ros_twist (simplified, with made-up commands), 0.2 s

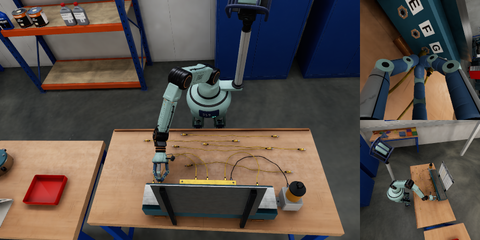R 633 -283 65, 88 -1 -47, 23 -87 44, 2, tips 0 -10 146, 6 3 145, -9 4 145. Base. Camera 1204 -17 1310, -62 -11 -78, -6 99 -10

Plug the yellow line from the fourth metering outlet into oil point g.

twist: {linear: {x: 0.028, y: 0.002, z: 0.003}, angular: {x: 0.00, y: 0.00, z: 0.00}}
gripper: {position: 0.000}
thumb: {thumb_x: 0.000, thumb_y: 0.005, thumb_z: -0.005}
index: {index_x: -0.005, index_y: -0.005, index_z: -0.005}
middle: {middle_x: 0.004, middle_y: -0.002, middle_z: -0.006}
cmd_vel: {linear: {x: 0.000, y: 0.000}, angular: {z: 0.00}}
